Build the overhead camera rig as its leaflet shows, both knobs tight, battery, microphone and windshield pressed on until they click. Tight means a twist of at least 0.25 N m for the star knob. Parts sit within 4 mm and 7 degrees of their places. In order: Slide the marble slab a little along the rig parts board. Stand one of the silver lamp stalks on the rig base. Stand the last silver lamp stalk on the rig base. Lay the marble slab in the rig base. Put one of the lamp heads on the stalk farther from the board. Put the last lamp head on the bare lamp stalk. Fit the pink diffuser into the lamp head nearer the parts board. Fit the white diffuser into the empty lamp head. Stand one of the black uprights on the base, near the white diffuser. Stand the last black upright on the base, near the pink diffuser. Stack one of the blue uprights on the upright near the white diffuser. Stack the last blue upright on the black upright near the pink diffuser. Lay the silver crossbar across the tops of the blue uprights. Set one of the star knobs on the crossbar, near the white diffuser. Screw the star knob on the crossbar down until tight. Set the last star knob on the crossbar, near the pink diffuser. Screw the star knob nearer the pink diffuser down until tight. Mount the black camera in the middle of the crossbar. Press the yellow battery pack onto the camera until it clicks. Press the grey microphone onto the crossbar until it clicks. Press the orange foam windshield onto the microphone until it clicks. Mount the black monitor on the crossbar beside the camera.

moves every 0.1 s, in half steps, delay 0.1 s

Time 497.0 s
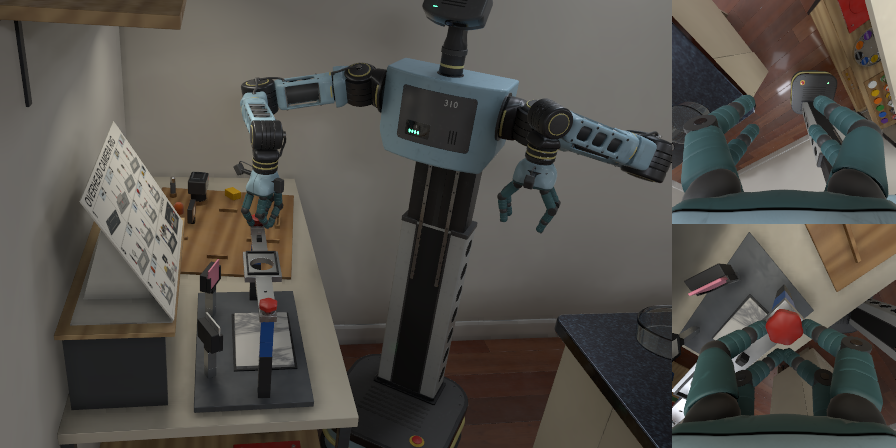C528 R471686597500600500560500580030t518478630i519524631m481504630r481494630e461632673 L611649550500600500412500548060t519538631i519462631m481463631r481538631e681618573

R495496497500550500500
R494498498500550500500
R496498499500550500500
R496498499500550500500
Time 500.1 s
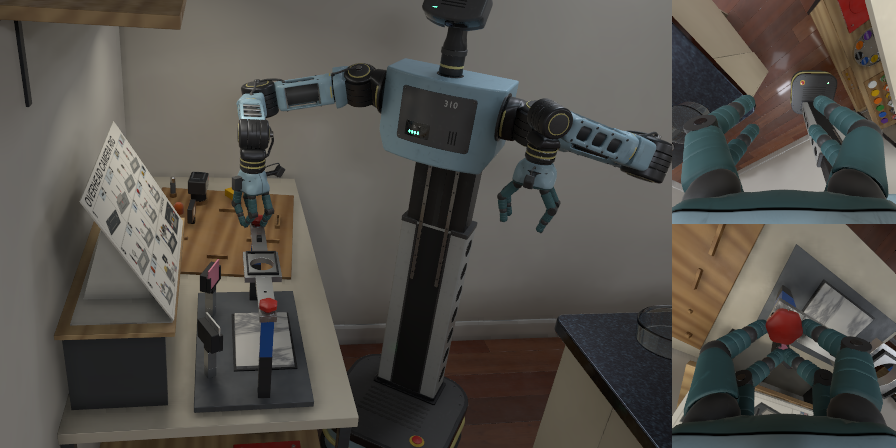C528 R464686596501600500564500423032t519477631i519525631m481505630r481493630e462633673 L611649550500600500412500548060t519538631i519462631m481463631r481538631e681618572

Rt500497500i500503500m500503500r500497500
Rt500495500i500505500m500505500r500495500
Rt500484500i500516500m500526500r500476500
Rt500486500i500512500m500526501r500476501
Rt500494500i500506500m500522500
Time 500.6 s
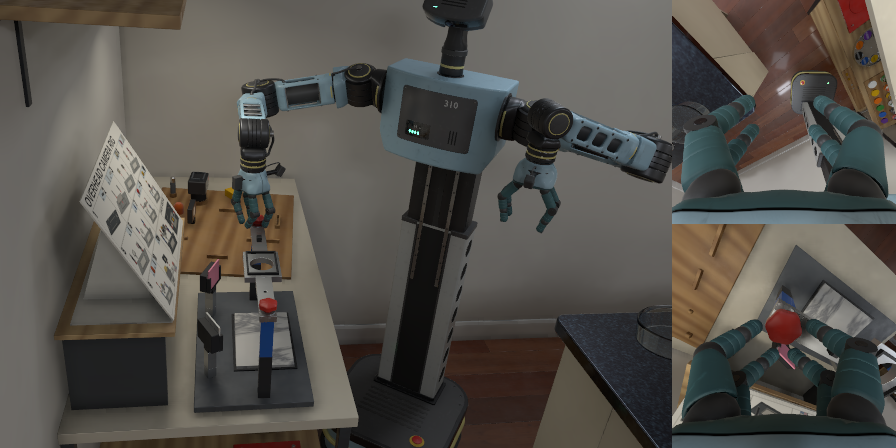C528 R464685596501600500564500423051t519466631i519534631m481517631r481481631e462633673 L612649550500600500412500548060t519538631i519462631m481463631r481538631e681618572

Rt500503500i500498500r500490500
hold
hold
Rt500501500m500501500
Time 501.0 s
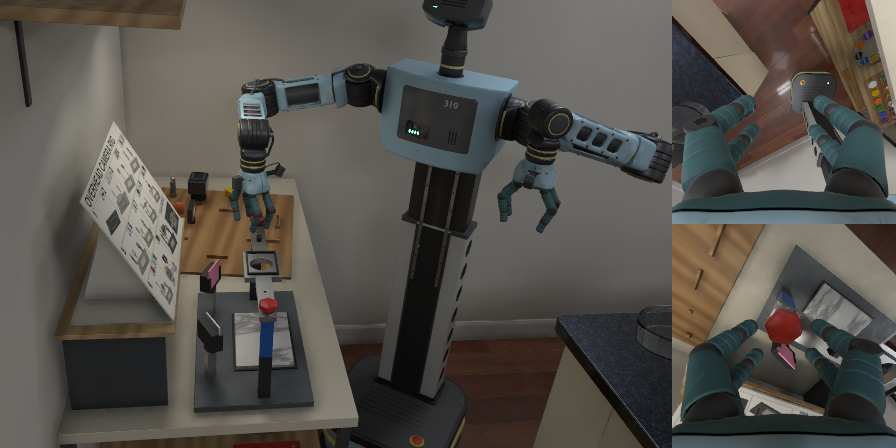C528 R464686596501600500564500423053t519466631i519535631m481533631r481467631e462633673 L612649550500600500412500548060t519538631i519462631m481463631r481538631e681618572

Rr500499500
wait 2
R502498501500486500500
R503498499500470500500
R507500497500448500500
R510500495500428500500
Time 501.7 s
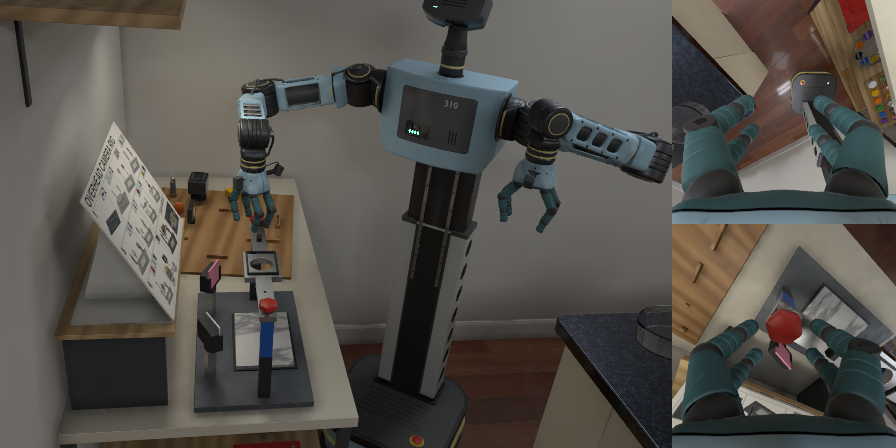C528 R464685596501600500571500430052t519466631i519535631m481534631r481466631e462633673 L612649550500600500412500548060t519538631i519462631m481463631r481538631e681618572

R513500494500408500500e499492490
R515500495500394500500
R516500498500388500500
R519500500500384500500
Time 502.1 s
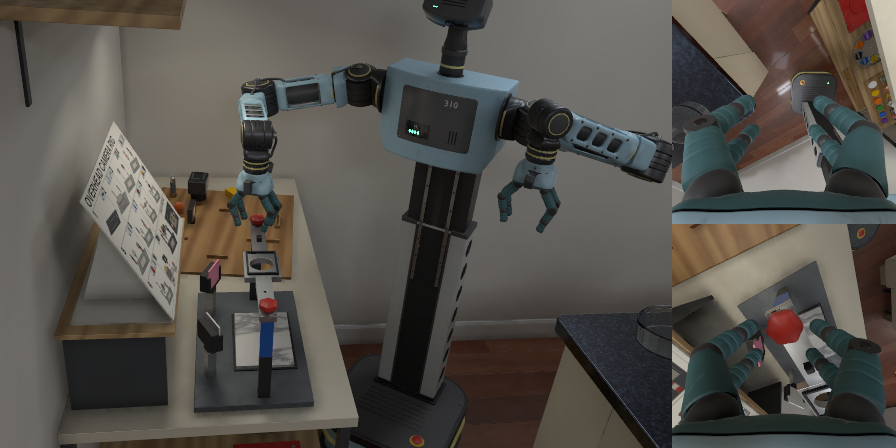C528 R466686595500600501597500476052t519466631i519535631m481534631r481466631e462632671 L612649550500600500412500548060t519538631i519462631m481463631r481538631e681618572

R519498503500384500500
R518498505498382499500
R516498508498382499500
R514500512500382500500
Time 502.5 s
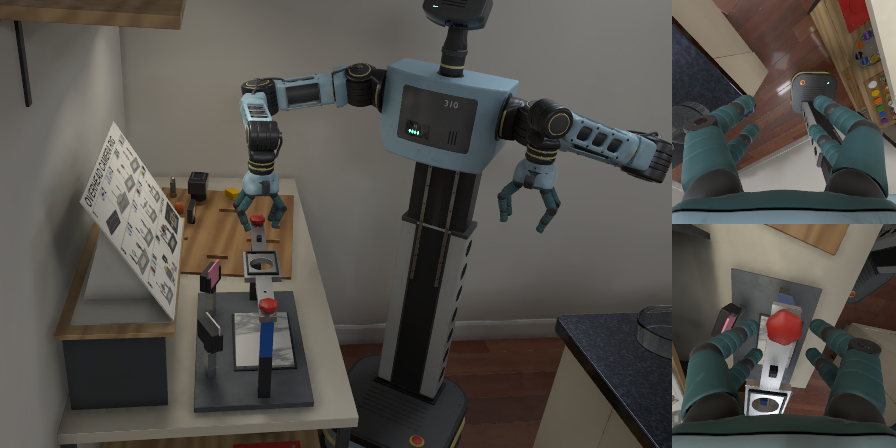C528 R469686595500600501590499543052t519466631i519535631m481534631r481466631e461632671 L612649550500600500412500548060t519538631i519462631m481463631r481538631e681618572

R513500516500384500500
R511500517500384500500
R508500517500384500500
R505498518500382500500
